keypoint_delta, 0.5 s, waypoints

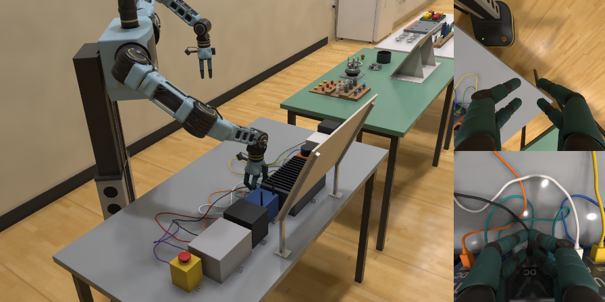R 57 1003 1476, -3 100 3, 64 0 77, 0, tips 18 -9 131, 19 6 131, -19 11 130, -19 -11 130. L -137 733 2048, 0 100 0, -5 0 100, 25, tips 18 20 131, 19 -21 131, -19 -20 131, -19 21 131. Base. Camera 1051, -3 49 87, 100 6 0

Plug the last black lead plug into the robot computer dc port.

R500497500482500479516500520t501487500i500516500m500511500r500490501 L499500500501500496501500505t500500500i500501500 B500500500
